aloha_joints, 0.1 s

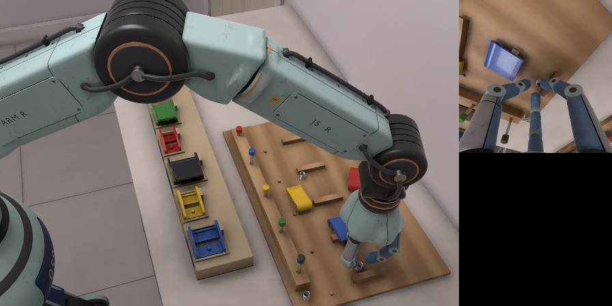R joints 15 48 68 3 57 70, 593 -165 43, 0 1 -100, 6 -100 -1, 19, tips 0 -17 147, 16 9 147, -15 9 147. Torso joints 280. Base. Camera 273 -580 794, 16 67 -73, 97 -23 0
[0.267, 0.830, 1.187, 0.049, 0.998, 1.216, 0.14, 0.000, -0.017, 0.147, 0.016, 0.009, 0.147, -0.015, 0.009, 0.147, 0.280, 0.000, 0.000, 0.000]

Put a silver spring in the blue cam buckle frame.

[0.265, 0.835, 1.181, 0.038, 0.999, 1.223, 0.14, 0.000, -0.018, 0.146, 0.016, 0.009, 0.147, -0.015, 0.009, 0.147, 0.280, 0.000, 0.000, 0.000]
